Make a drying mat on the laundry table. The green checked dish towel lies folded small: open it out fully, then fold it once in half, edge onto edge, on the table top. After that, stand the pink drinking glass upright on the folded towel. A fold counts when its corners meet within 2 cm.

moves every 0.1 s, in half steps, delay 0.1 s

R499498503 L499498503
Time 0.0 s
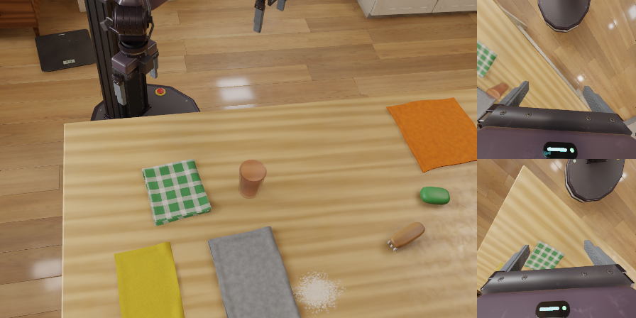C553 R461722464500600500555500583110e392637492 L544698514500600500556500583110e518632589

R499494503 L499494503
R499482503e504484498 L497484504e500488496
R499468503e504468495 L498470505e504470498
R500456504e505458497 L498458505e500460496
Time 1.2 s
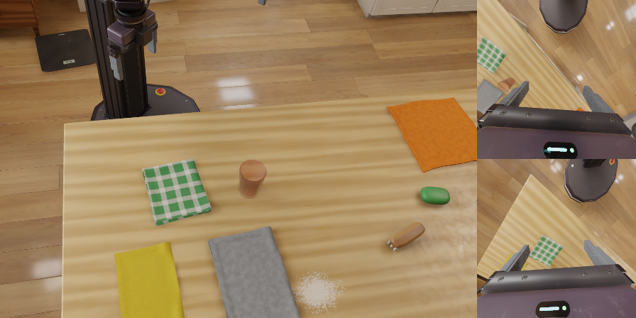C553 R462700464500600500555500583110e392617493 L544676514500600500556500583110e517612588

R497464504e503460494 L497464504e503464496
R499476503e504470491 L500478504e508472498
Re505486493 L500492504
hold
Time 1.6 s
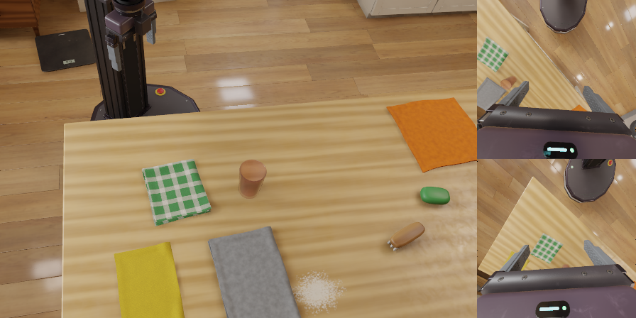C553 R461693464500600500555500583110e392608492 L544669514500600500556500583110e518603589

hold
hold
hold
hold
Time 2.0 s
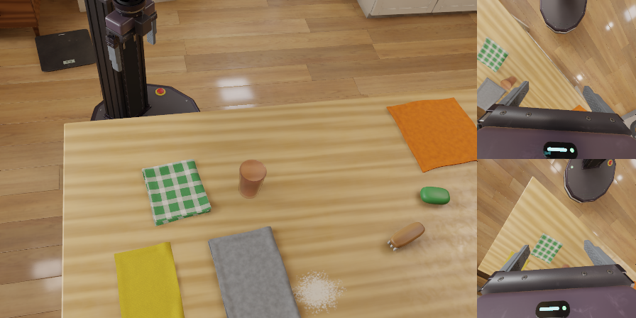C553 R462694464500600500555500583110e392608492 L544670514500600500556500583110e518603589

R500498500499500498500
R500498491500502496500
R500496479501502490500
R499496469503502485500e479528487
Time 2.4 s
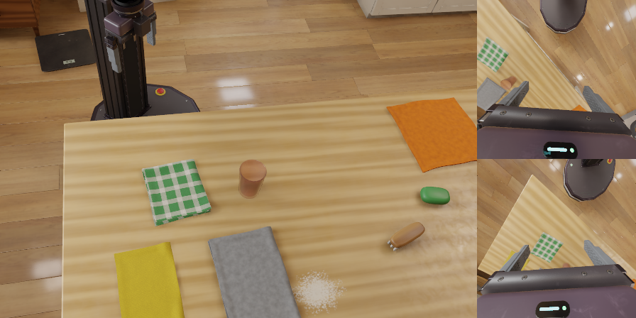C553 R462694463502600500556499583110e391609492 L544670514500600500556500583110e518603589

R496498459504504482500e474538482
R495504450503504480500e473544481
R493510442504504477500e473554476
R491520439504504477500e472562474
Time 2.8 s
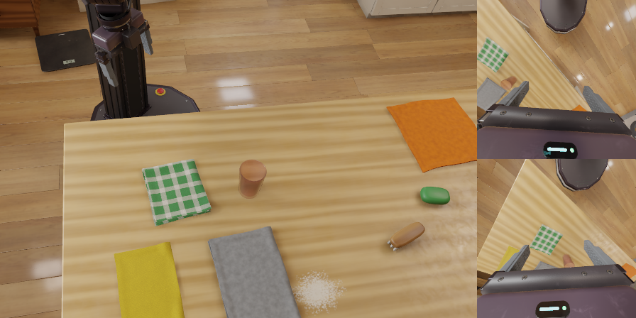C553 R461694452517598503557487581110e385617489 L544670514500600500556500583110e518603589

R490534437504502477500e476572470
R490548437504500477500e483582466
R495562441505498479500e494584464
R503576448504494482500e506592460
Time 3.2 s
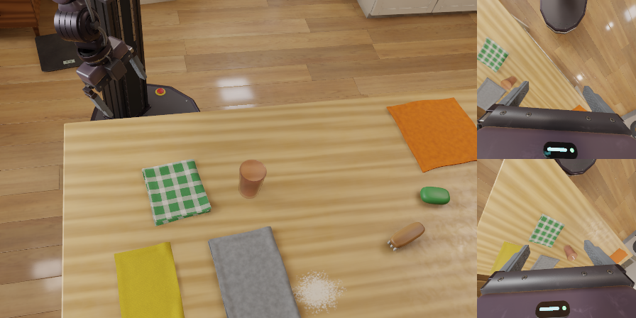C553 R459703437534594507554474580110e379633483 L544670514500600500556500583110e518603589

R513588457503490485500e518594458
R525596466501484490500e535588456
R534602474500480496500e553580455
R541602484497476499500e559576458
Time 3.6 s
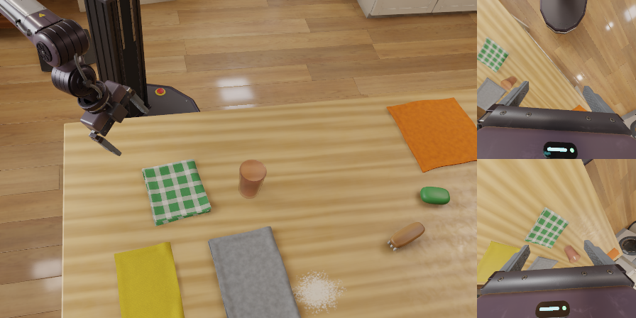C553 R462721428543590513545467583110e382652474 L544670514500600500556500583110e518603589

R549596489494472501500e570566461
R555584492489468506500e583548463
R556568490486464508500e593532465
R551556488483464511500e594518471
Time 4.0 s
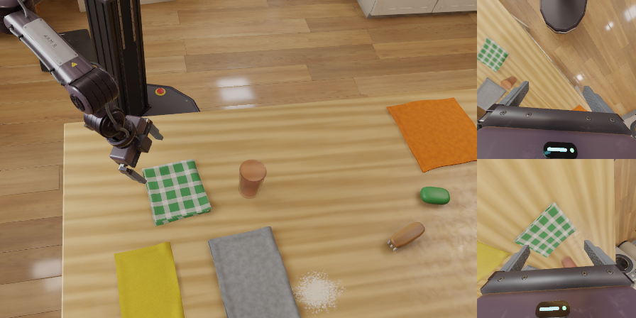C553 R475745424537591519523471593110e398665466 L544670514500600500556500583110e518603589

R548540483480464513500e593510478
R543520474476464515500e592500484
R537506468475466516500e587490488
R532490462475468516500e580484497
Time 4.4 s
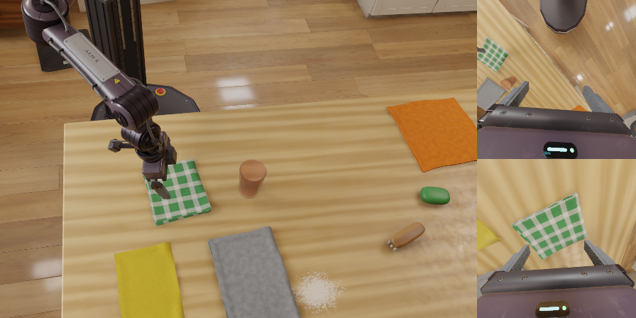C553 R485753418522597513497487599110e417667461 L544670514500600500556500583110e518603589

R526480460476472515500e577480499
R522472461478476514500e570478502
R516468464479480512500e556478501
R513468470481484511500
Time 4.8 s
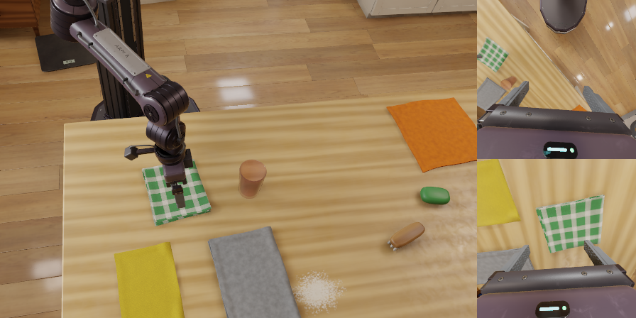C553 R491748409510600500477503597110e432663460 L544670514500600500556500583110e518603589

R508472477486488508500
R506480485491492505500
R502490495495496503500
hold
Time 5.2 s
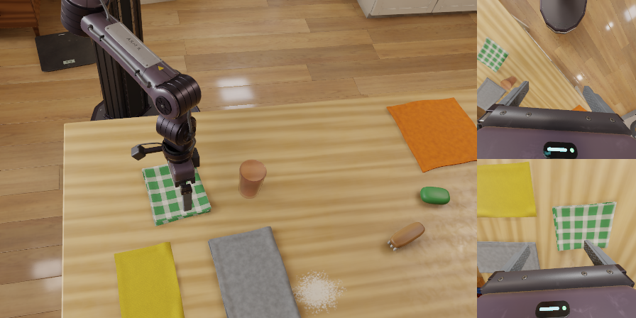C553 R493744403505599491469510594110e438659461 L544669514500600500556500583110e518603589

hold
R498496505
hold
R498504505500500500489
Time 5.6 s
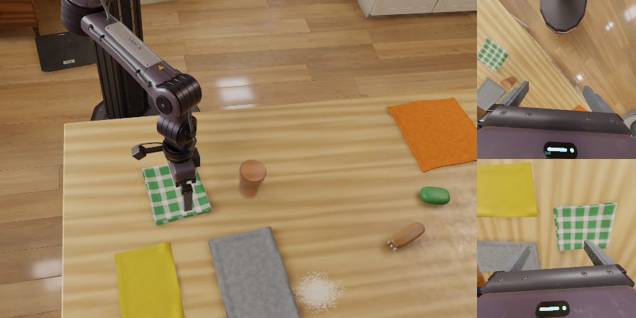C553 R493743403505599491468510594110e438659461 L544669514500600500556500583110e518603589

R498518505
R498540505498500501462
R499566507
R499580507498500501460
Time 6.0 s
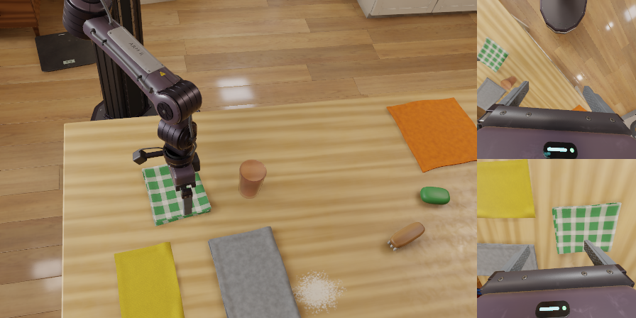C553 R493750404504599490468511594105e439661461 L544669514500600500556500583110e518603589

R497580506499500503460
R497568506500500500467
R498550505
R498534505
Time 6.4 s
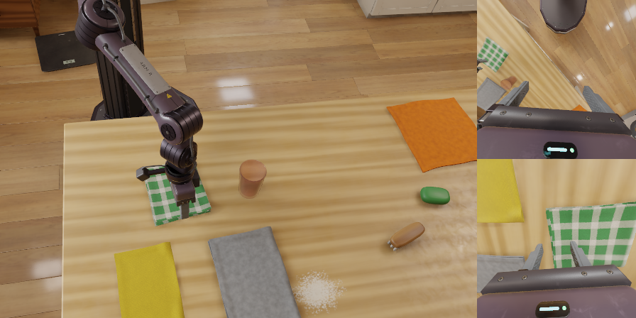C553 R493767404504599491468510594050e444670463 L544670514500600500556500583110e518603589

R498520505498500501500
R497510506
hold
hold
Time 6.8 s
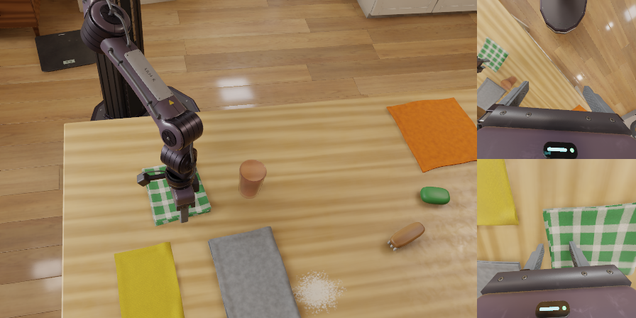C553 R493772404503599490468510594050e446674464 L544669514500600500556500583110e518603589

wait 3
R497494506
R496492509
hold
hold
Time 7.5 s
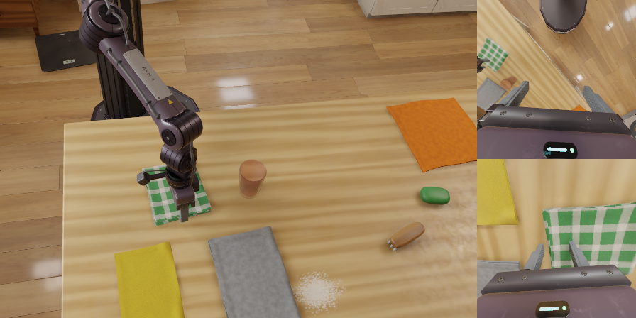C553 R493772405503599490468511594050e445673464 L544669514500600500556500583110e518603589

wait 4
R498498505
hold
R497498504
R497498504
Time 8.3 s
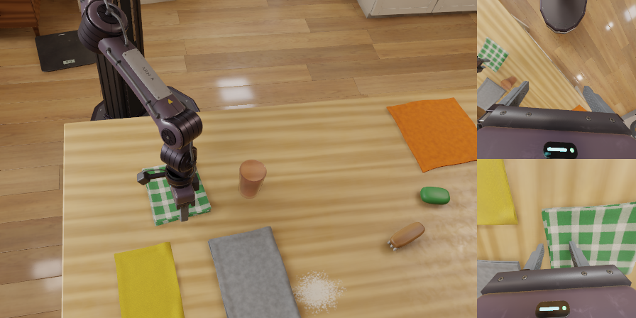C553 R493772405503599490468511594050e445673464 L544669514500600500556500583110e518603589

R496498505
R488498502502502499500
R474498498
R460498494503502501500
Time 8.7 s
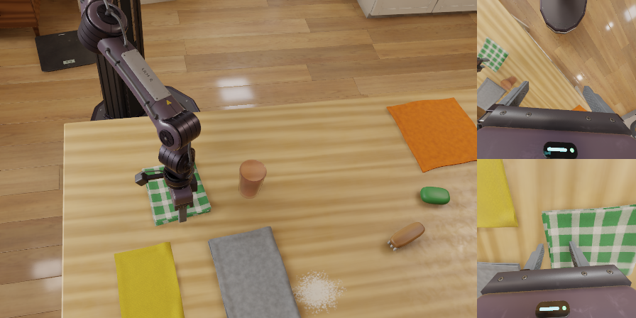C553 R491772404503600491469510595050e445673464 L544669514500600500556500583110e518603589

R450500493503504501500
R442500491503506501500
R442498491503504501500
R442498491504504503500
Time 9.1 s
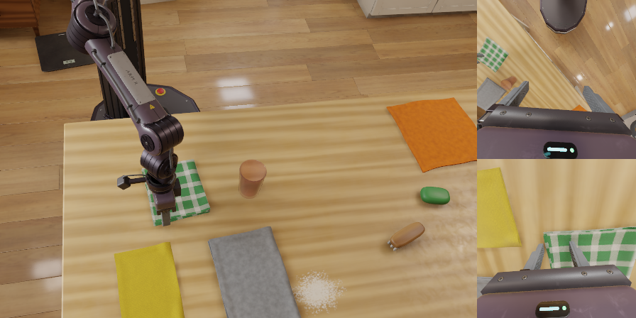C553 R480772401502600493472508596050e439673463 L544669514500600500556500583110e518603589

R442500491504504503500
R444498490503504501500
R441498489503504501500
R441500489503504501500
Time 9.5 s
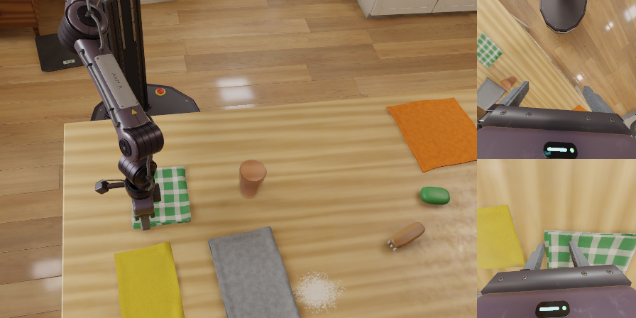C553 R468773398501600495475505597050e435673462 L544669514500600500556500583110e518603589

R442500491503504501500
R442498491503504501500
R444498490503504501500
R447498491500504500500
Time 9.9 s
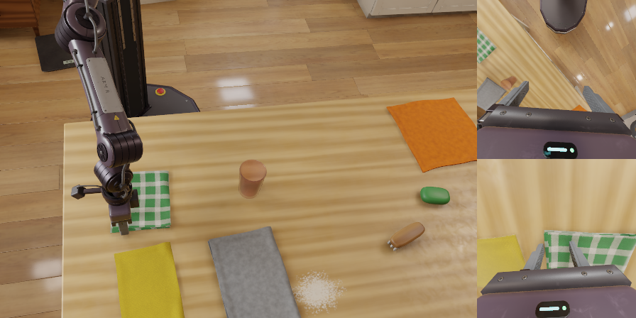C553 R456773394501600498478502598050e433674462 L544669514500600500556500583110e518603589

R454498496500504500500
R463498500
R479498503500502500490
hold
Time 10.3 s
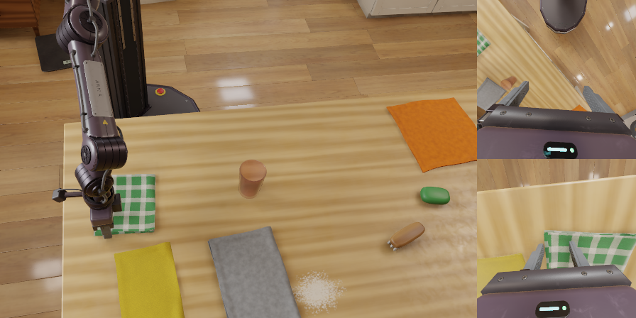C553 R447773392501600499480501598050e434676463 L544669514500600500556500583110e518603589

R497498511498500501480
R498498513
R497498515497500499474
R498498517
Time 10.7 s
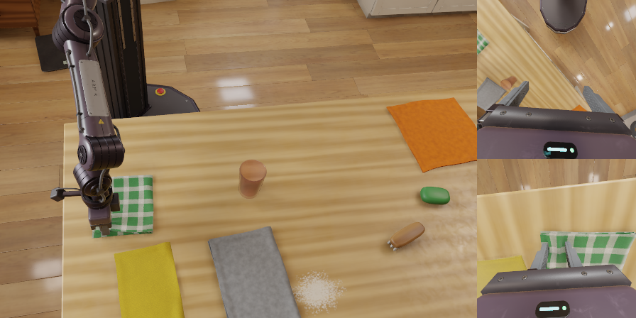C553 R446773392500600499481502598026e431676462 L544669514500600500556500583110e518603589

R496498518497500499500
R498498517495500498500
R499498514495500498500
hold
